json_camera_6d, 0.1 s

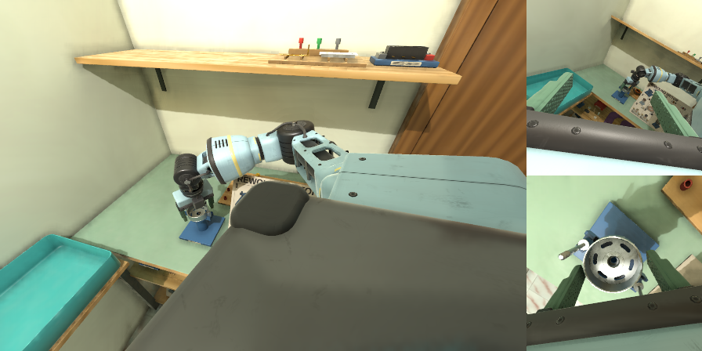R -231 126 677, -11 68 73, 80 -38 47, 87. L -370 299 -118, -17 -56 81, 96 -28 1, 110. Base. Head -61 39. Camera 630, 0 -78 -63
{"right": {"position": [-0.231, 0.126, 0.677], "rotation": [-0.590, -0.632, 0.502, 0.800, -0.377, 0.466], "gripper": 0.087}, "left": {"position": [-0.370, 0.299, -0.118], "rotation": [-0.220, -0.778, -0.588, 0.961, -0.275, 0.006], "gripper": 0.110}, "base": [0.000, 0.000, 0.000], "head": [-1.063, 0.676]}

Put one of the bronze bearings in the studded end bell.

{"right": {"position": [-0.231, 0.121, 0.673], "rotation": [-0.590, -0.631, 0.504, 0.801, -0.378, 0.465], "gripper": 0.087}, "left": {"position": [-0.370, 0.299, -0.118], "rotation": [-0.220, -0.778, -0.588, 0.961, -0.276, 0.005], "gripper": 0.110}, "base": [0.000, 0.000, 0.000], "head": [-1.062, 0.676]}
